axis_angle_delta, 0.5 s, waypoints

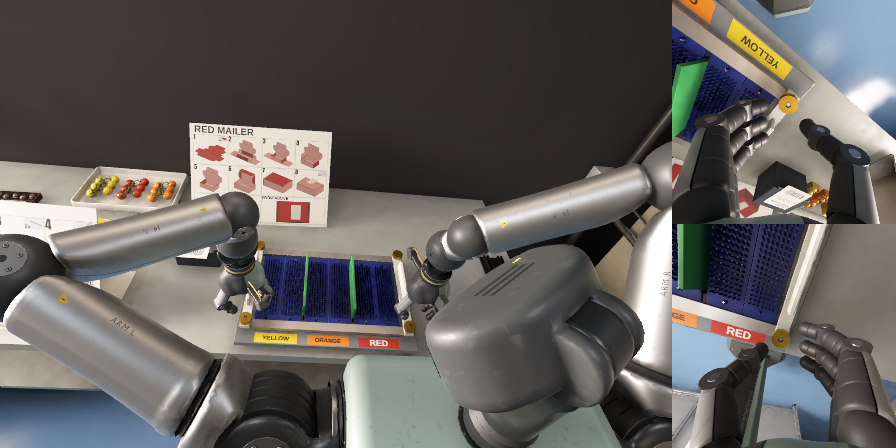R 401 -61 93, 9 -2 -100, 38 -92 5, 36, tips 0 -28 145, 23 25 146, 0 26 146, -23 26 146. L 404 332 88, 8 0 -100, -52 85 -4, 36, tips 0 27 144, 23 -25 146, 0 -27 146, -23 -25 146. Base. Camera -83 214 806, 73 -9 -68, -2 -99 11

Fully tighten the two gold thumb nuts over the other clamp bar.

right position: -0.8 0.1 -0.8; rotation: -0.03 0.02 1.00 8.5; gripper: 3.6; thumb: 0.0 0.0 0.0; index: 0.0 0.0 0.0; middle: 0.0 0.1 0.0; ring: 0.0 0.0 0.0
left position: -0.6 0.0 -0.4; rotation: -0.13 0.10 -0.99 0.5; thumb: 0.0 0.0 0.0; index: 0.0 0.0 0.0; middle: 0.0 0.0 0.0; ring: 0.0 0.0 0.0
base: 0.0 0.0 0.0
